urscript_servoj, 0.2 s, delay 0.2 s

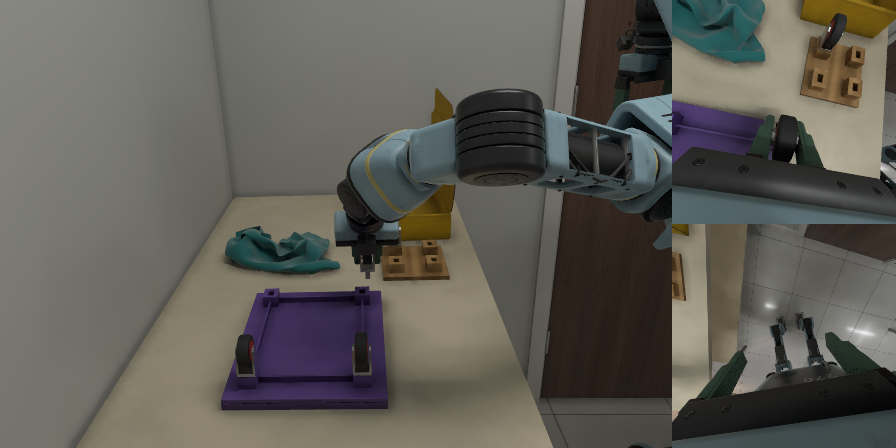R joints 132 3 -58 110 -65 115 -64, 299 12 319, 0 0 -100, 0 -100 0, 110. L joints 56 114 -52 108 -50 36 -44, 412 555 100, 48 -23 -85, -43 -90 0, 28. Torso joints 370. Base. Camera -468 979 581, 85 -35 -39, -40 -92 -5
servoj([2.2980, 0.0573, -1.0128, 1.9252, -1.1421, 2.0071, -1.1175]) # right
rq_move(0) # right
servoj([0.9726, 1.9896, -0.8999, 1.8765, -0.8655, 0.6251, -0.7756]) # left
rq_move(191) # left
set_torso([0.370])
set_base([0.000, 0.000, 0.0000])

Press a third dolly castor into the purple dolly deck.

servoj([1.0210, 1.9888, -0.9744, 1.8306, -0.8175, 0.6458, -0.8688]) # left
rq_move(255) # left
